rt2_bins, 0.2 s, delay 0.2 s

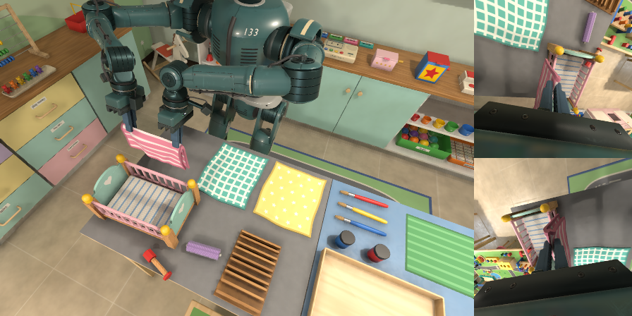R 507 -144 275, 26 3 -97, -96 -14 -26, 7. L 483 19 275, 25 3 -97, 96 14 25, 4. Base. Camera 806 394 846, -52 -27 -81, -50 86 4

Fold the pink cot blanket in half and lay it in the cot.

0 150 132 128 129 124 130 238 149 132 127 129 124 129 255 128 128 128
